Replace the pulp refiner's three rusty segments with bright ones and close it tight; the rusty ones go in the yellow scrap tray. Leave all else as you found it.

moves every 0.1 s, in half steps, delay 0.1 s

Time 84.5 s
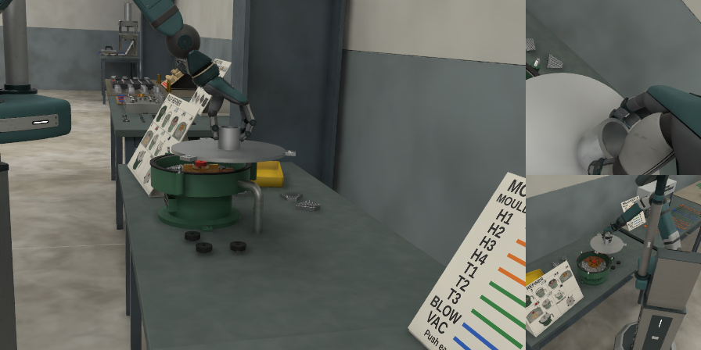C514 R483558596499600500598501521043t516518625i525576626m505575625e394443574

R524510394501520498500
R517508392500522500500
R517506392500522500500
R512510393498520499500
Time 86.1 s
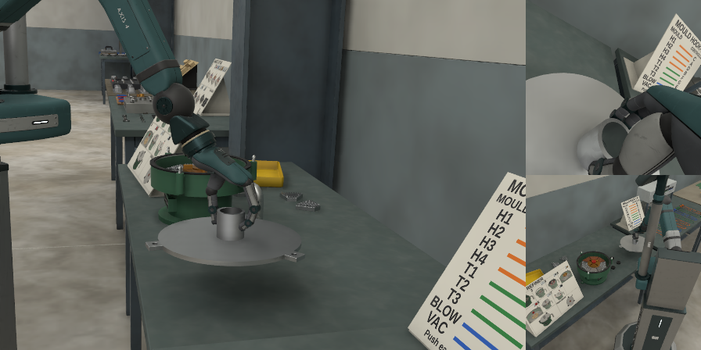C514 R488587518499600500594501467042t516518625i524576625m505575625e411460541

R499588496
R498572499
R496556501
R495538503
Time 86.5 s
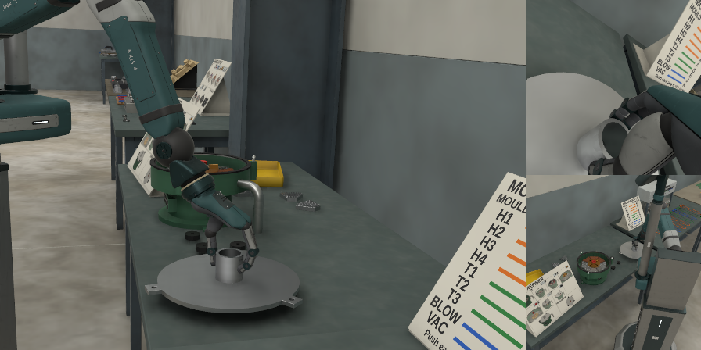C514 R488606517499600500594501467042t516518625i524576625m505575625e419474537

R495530503t502538488i497480495m501481494
R497514501t501515497i499492499m501493498
Rt500499500i500501500m500501500
Rt500497500i500503500m500503500
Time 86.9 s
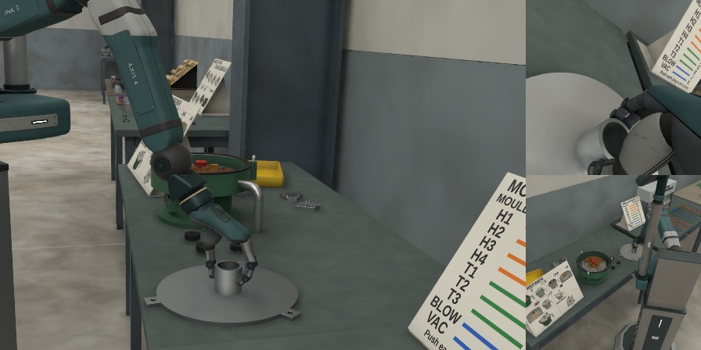C514 R488611517500600500594500467044t515517625i524576625m505575626e422480537

Rt500496500i500505500m500505500
Rt500486499i499516500m500516500
Rt500481499i499520500m501520500
Rt500487500i500511500m501513500
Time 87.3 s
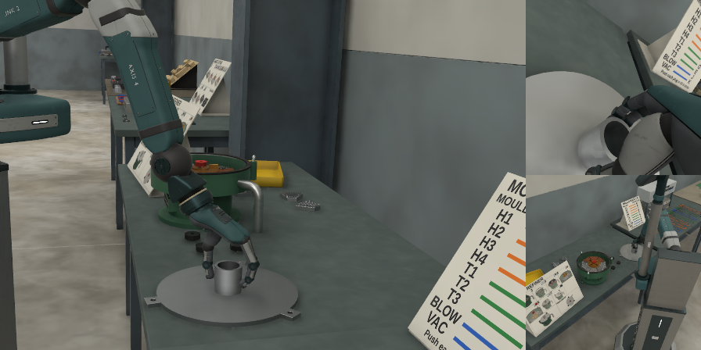C514 R488611517500600500594500467065t515507624i524588626m505586626e422480537

Rt500495500m501504499
Rt500501500
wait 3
R500482500
R499462504
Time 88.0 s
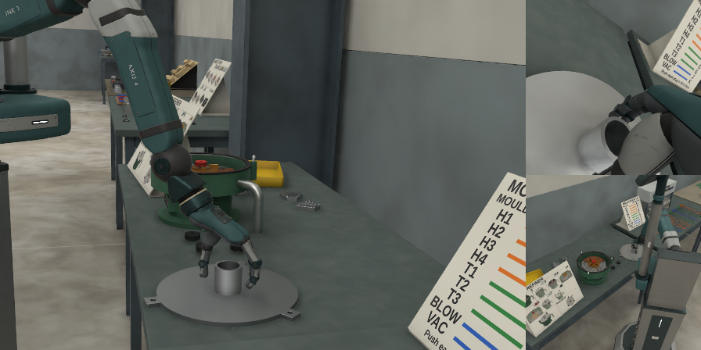C514 R488611517500600500594500467080t515499624i524595626m506594625e422480537

R498434514500498500500
R497420530500496500500t500497500i500503499m500503500
R500428567500488500500
R504448602500480500500t500495500i500504500m500505500
